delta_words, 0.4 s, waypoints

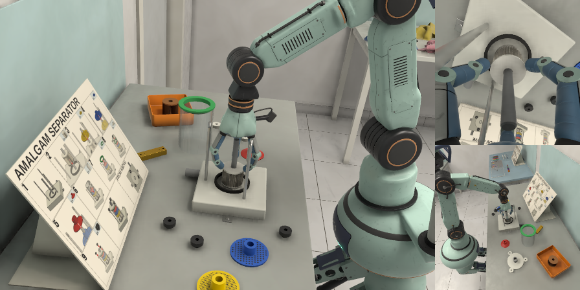R 85 584 920, 0 100 0, -11 0 -99, 56, tips 0 -36 146, 31 18 146, -31 18 146. Base. Camera 685, 4 51 86, 100 -7 0

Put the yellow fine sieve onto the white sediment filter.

R up 98 near 1 tipaway 0 open 16t500492501i507504501m494504501 B500500500
